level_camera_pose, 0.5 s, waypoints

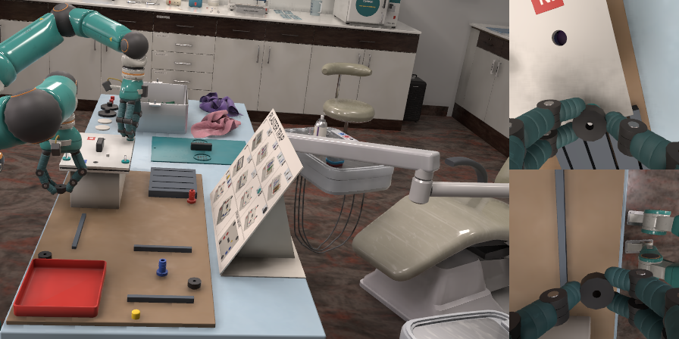R -386 607 1321, 0 100 0, -98 0 -18, 16, tips 0 -17 145, 12 16 146, -12 16 146. L -287 566 1633, -1 100 -6, 22 6 97, 16, tips 0 16 145, 12 -15 146, -12 -18 146. Base. Camera 720, 4 37 93, 99 -10 0
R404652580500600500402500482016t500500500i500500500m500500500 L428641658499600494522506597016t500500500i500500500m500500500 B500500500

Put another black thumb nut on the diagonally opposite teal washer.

R397636603500600500462500407001t500520491i500484494m500483494 L428642658499600494521506597001t500482492i500512495m500520492
